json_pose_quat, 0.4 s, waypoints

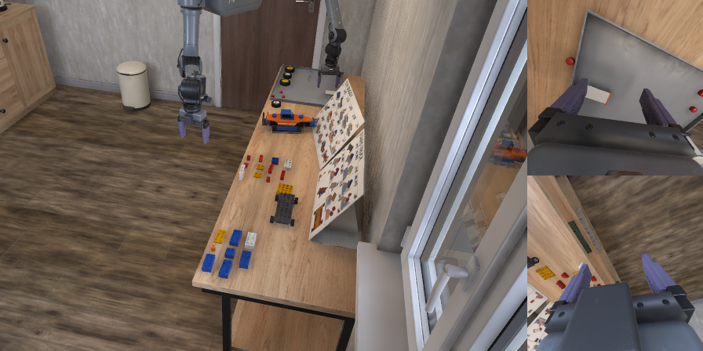R 358 -523 984, 0 0 -100, -94 -34 0, 94. L 281 502 854, 0 0 -100, -71 -70 0, 94. Base. Camera 1478 -1374 1885, -52 59 -61, 73 69 5
{"right": {"position": [0.358, -0.523, 0.984], "rotation": [0.001, -0.819, 0.574, 0.000], "gripper": 0.094}, "left": {"position": [0.281, 0.502, 0.854], "rotation": [0.001, 0.923, -0.385, -0.002], "gripper": 0.094}, "base": [0.000, 0.000, 0.000]}

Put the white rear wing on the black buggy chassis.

{"right": {"position": [0.359, -0.524, 0.984]}, "left": {"position": [0.273, 0.579, 0.831], "rotation": [0.000, 0.874, -0.485, -0.001]}}
